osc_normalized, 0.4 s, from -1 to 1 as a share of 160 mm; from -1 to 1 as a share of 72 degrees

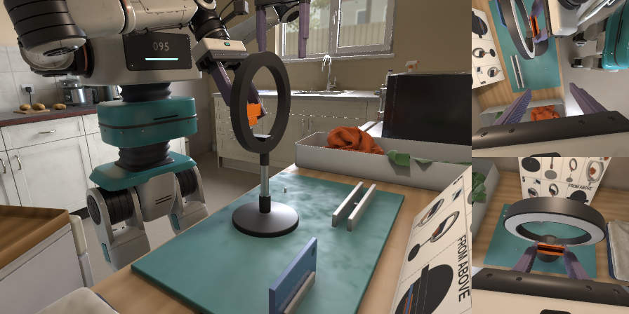R 465 2 1069, 50 7 -87, 14 -99 0, 59. L 410 184 1194, 0 0 -100, -99 -15 0, 100. Base. Camera 874 -452 1161, -68 67 -29, 71 70 -4

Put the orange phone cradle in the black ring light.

[0.004, -0.004, -0.022, 0.000, 0.000, 0.000, 0.23, 0.000, 0.000, 0.000, 0.000, 0.000, 0.000, -0.56, 0.000, 0.000, 0.000]
